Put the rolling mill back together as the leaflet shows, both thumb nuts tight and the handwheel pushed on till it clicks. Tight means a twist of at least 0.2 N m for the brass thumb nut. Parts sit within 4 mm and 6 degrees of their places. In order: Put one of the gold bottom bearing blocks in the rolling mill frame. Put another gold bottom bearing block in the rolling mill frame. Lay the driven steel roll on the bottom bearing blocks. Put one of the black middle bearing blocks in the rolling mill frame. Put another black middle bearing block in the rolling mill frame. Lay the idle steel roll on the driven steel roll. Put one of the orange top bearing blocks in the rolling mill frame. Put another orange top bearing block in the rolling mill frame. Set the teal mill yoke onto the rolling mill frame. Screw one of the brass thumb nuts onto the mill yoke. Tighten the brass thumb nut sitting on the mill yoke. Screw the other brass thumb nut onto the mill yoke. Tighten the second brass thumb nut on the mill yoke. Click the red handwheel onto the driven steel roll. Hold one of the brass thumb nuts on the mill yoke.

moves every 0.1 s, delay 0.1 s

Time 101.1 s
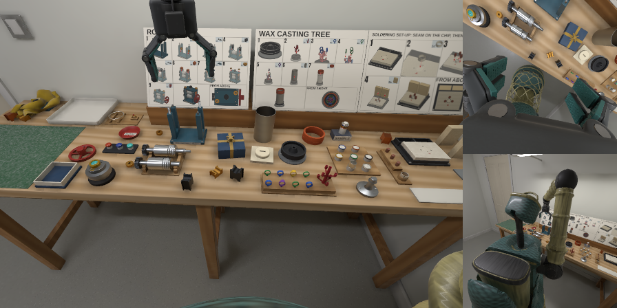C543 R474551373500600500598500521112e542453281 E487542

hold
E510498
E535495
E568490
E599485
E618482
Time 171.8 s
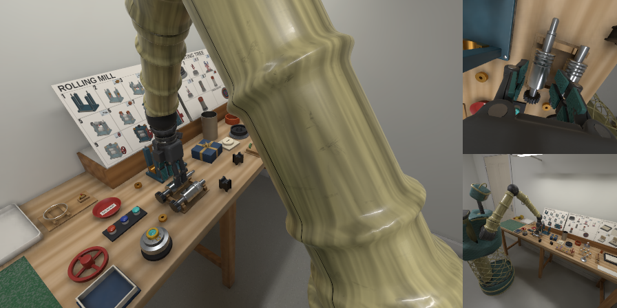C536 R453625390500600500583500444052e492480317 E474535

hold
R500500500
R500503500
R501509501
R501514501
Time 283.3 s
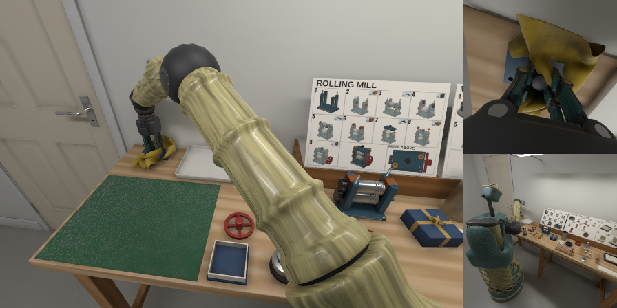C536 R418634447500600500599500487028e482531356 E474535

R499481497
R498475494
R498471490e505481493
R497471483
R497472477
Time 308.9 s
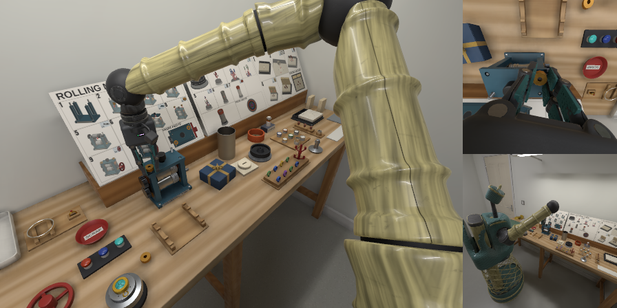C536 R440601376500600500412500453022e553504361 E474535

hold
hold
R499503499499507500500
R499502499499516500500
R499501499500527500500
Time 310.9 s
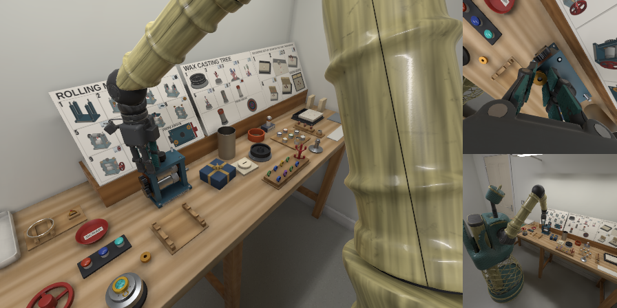C536 R440601377499600500528500596022e530476331 E474535

R499500499500531500500
R499501499500520500500
R499501499500510500500
hold
hold
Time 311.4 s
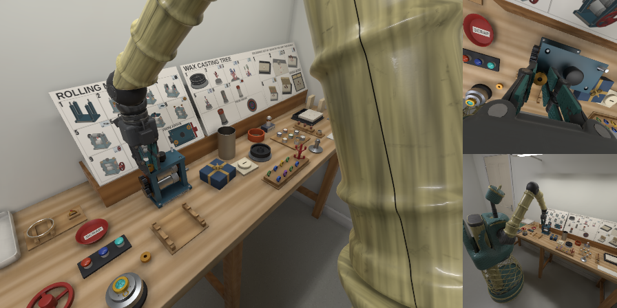C536 R440601377500600500571500570022e520472321 E474535

R499501499500506500500e497499499
R499501498500514500500
R500501498500526500500
R500501498500536500500
R500501498500540499500
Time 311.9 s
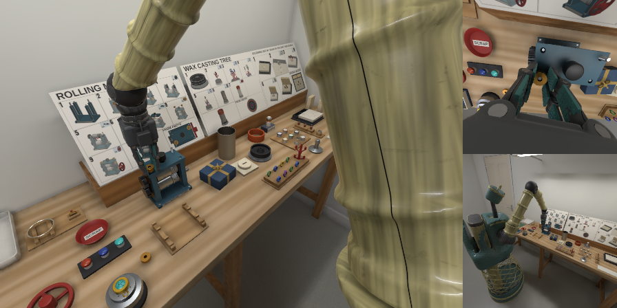C536 R440601376499600500586500552022e516470317 E474535

R500501498500541499500
R500501498500541500500
R499501498500541499500e473501477
R500501498499541499500
R500501499499541500500e485502487
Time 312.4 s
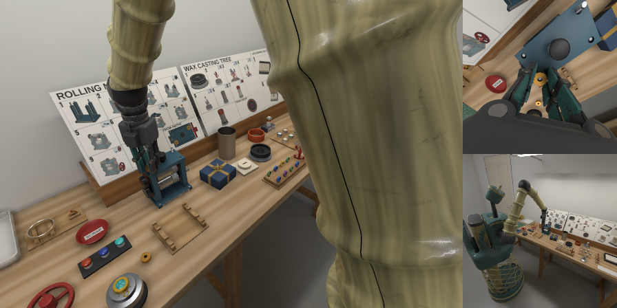C536 R441601376500600500597500476022e501469304 E474535

R500501498500541500500e496501496
R500500498500541500500e500500500
R500500498500541500500e500500501
R500500498500541500500e500500500
R500500498499541500500e498500500
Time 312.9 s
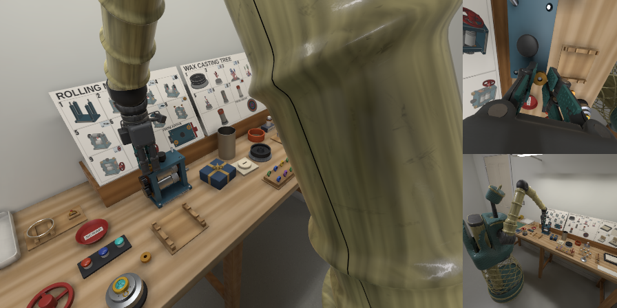C536 R441601376500600501550501414022e498469300 E474535

R500501498499541500500e497501499
R500501498500541500500e497501498
R500501498500540500500
R500500498499531500500e486502489
R500500498500520500500e495501496
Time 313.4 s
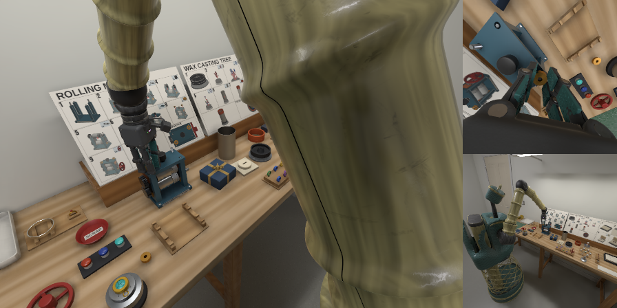C536 R440601376500600500475500403022e494470297 E474535

R500500498500509500500
R499500498
hold
R500500498
R499500498499499500514
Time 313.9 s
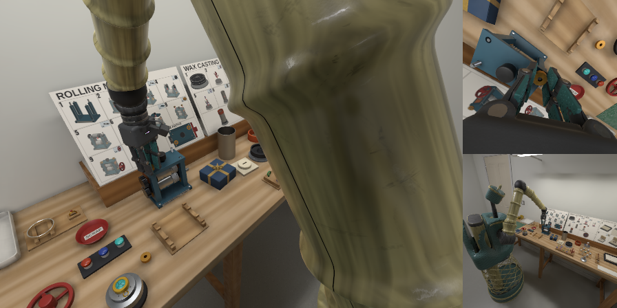C536 R440601376500600501456500410022e492470296 E474535

R499500498499499500511
hold
R501500499
R501500500500499500500
R500500500500493500500
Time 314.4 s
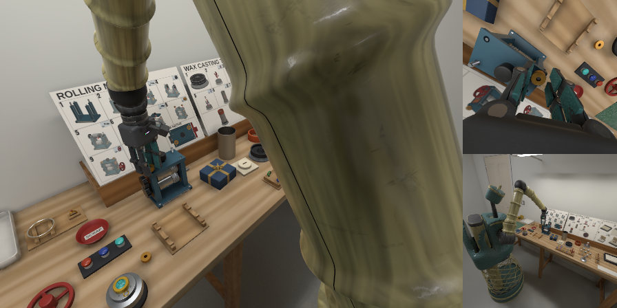C536 R440601376500600500457500410033e493470296 E474535

R500500500500484500500
R500500500500470500500e522497519
R500500500500457500500
R500500500500451500500e534499530
R500499500500450500500
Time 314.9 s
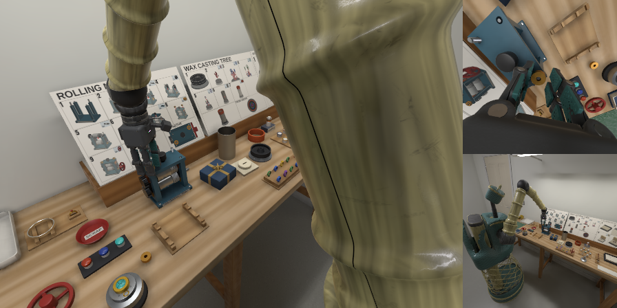C536 R440601376500600500500500400033e501469304 E474535

R500499500500451500500e534504532
R499500500500451500500
R500500500500450500500
R500500500500451500500e532511533
R500500500500451500500
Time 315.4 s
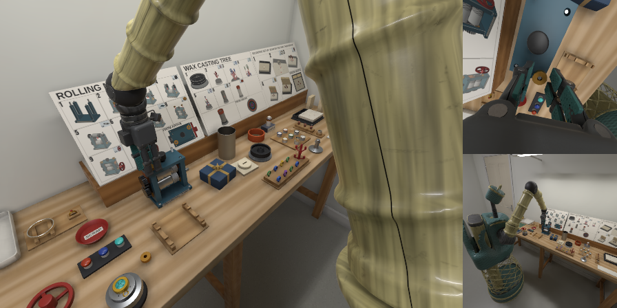C536 R441601376500600500582500443033e519471320 E474535

R501500500500451500500
R500500500500450500500e529518532
R499500499499450500500
R500500500499451500500
R500500500500451500500e522521527
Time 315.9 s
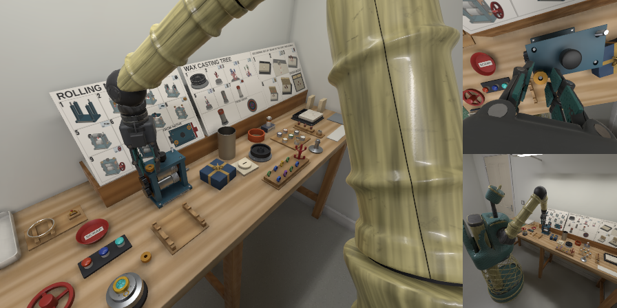C536 R440601376500600500594500535033e536480338 E474535

R499500499500450500500
R500500500500451500500e519524525
R500501500500451500500
R500501499500450500500e517524522
R500500499500450500500
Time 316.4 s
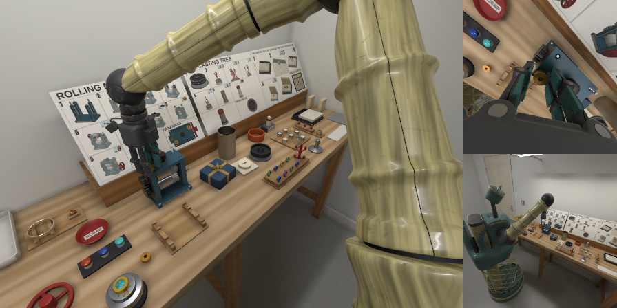C536 R440601376500600500527500596033e547492352 E474535

R500500500500450500500e513524520
R499500500500451500500
R499500500500451500500
R500500499500451500500e510523516
R500500499500450500500
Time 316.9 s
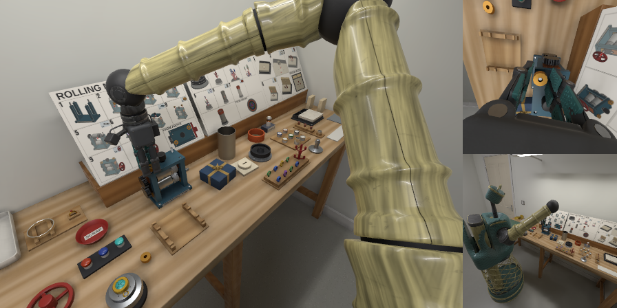C536 R440601376500600500436500577033e553505362 E474535

R501501500499450500500e508522513
R500500500500450500500
R499500500500450500500e505521512
R499499499500451500500
R500501500500451500500e504519510
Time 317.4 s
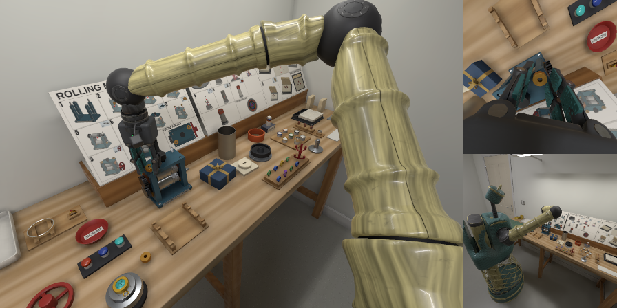C536 R440601376500600500400500492033e558517369 E474535

R500501500500453500500
R499500500500465500500
R499500500500478500500e501509504
R499499500500490500500
R500500500500497500500
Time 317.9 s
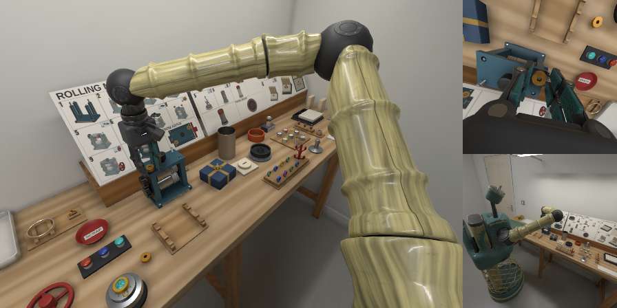C536 R440601376500600500432500427033e559524373 E474535

hold
R500500499500500500482
hold
hold
hold
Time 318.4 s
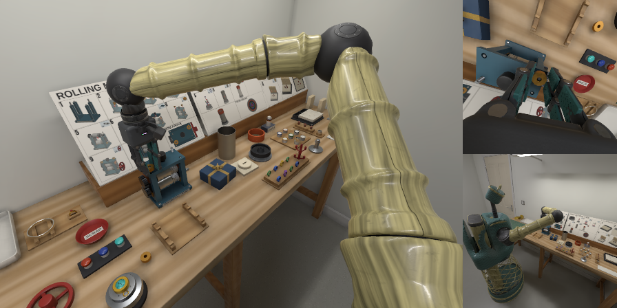C536 R440601376500600500434500425024e559524373 E474535

hold
hold
R500501499500507500500
R500501499500516500500
R500502498500529500500e498492496
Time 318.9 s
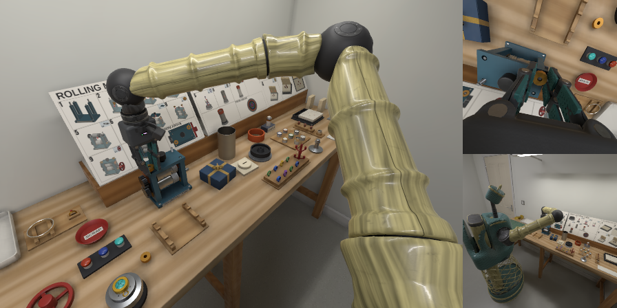C536 R440601376500600500428500430023e559524373 E474535

R500502498500540500500
R500502498499545500500e496485493
R499502498499546500490
R500502498499546500500e495484491
R500502498500546500500
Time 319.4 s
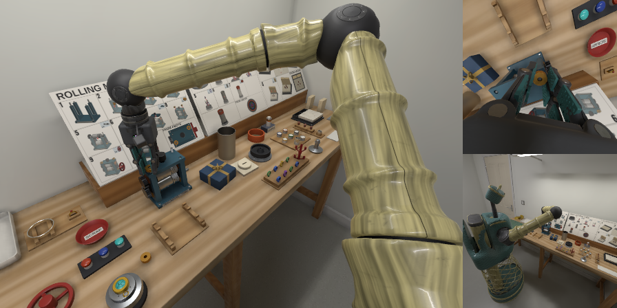C536 R440601376500600500400500500023e557517369 E474535

R500502498500546499500e493483490
R500501498500546499500
R500501498499546500500e493482489
R500501498499546500500
R500501499500546500500e490481486
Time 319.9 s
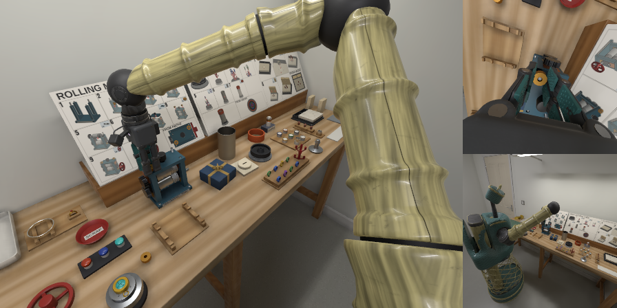C536 R440601376499600500436500577022e554507363 E474535

R500501498500546499500
R500501499499546499500e488480484
R500501499500546500500
R500501498500546500500e486479482
R500500498500546499500
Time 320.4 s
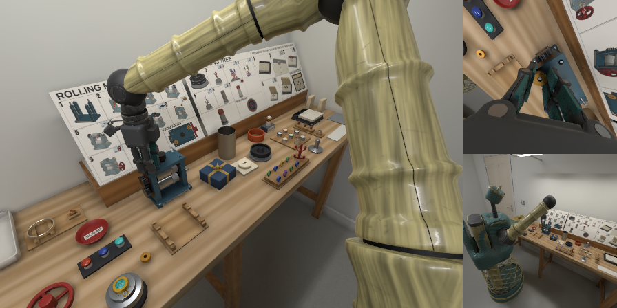C536 R440601377499600500518500598022e549495354 E474535

R500500498499546499500e483479480
R500500498499546500500
R500500498500546500500e481480477
R500500498500546499500
R500500498500546499500
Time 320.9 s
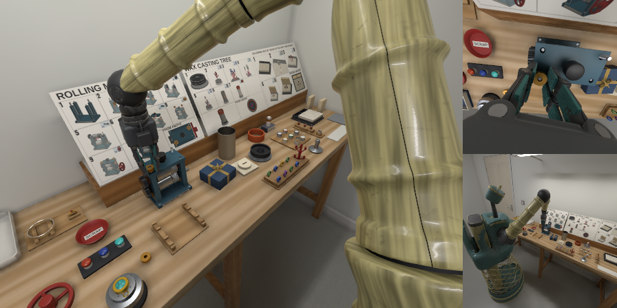C536 R440601376500600500587500549022e540484343 E474535

R500500498500546499500e477482473
R500500498500546500500
R500500498500546500500
R500500498500546499500e472486471
R500500498500546499500
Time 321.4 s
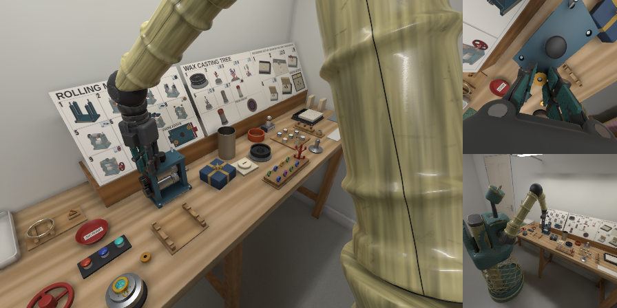C536 R441601376499600500593501464022e527474328 E474535

R500500498500546499500
R500500498500546499500e469492471
R500500498500546499500
R500500498500546500500
R500500498500546499500e468499471
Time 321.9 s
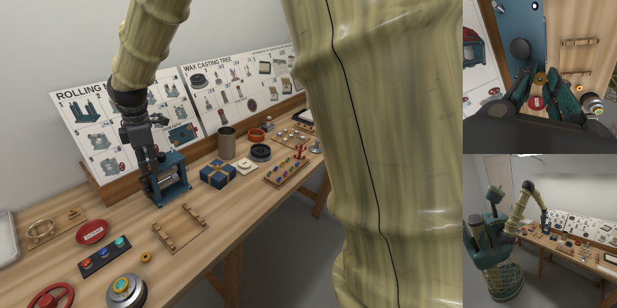C536 R440601376499600500532500405022e511470313 E474535

R500500498499546499500
R500500498500546500500
R499500498500543500500e469503473
R499500498500533499500e482503486
R499500498500522499500e496501497
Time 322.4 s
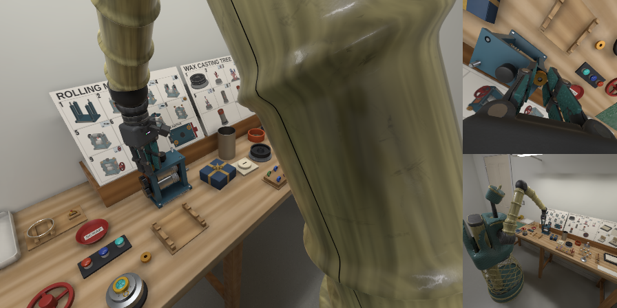C536 R440601376500600500452500412022e495470298 E474535

R499500498500511500500
hold
hold
R499500498499500500514
R499500498499500500511
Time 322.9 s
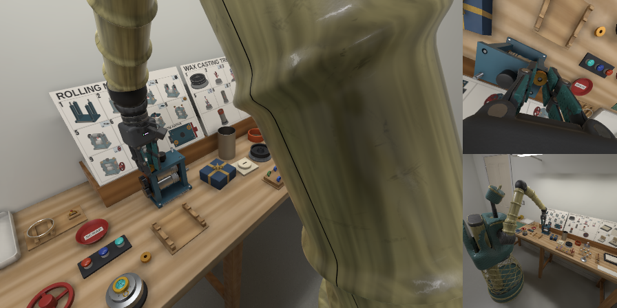C536 R440601376500600500440500420022e494470297 E474535

hold
hold
R501500500500499500500
R501500500500493500500
R500499500500484500500
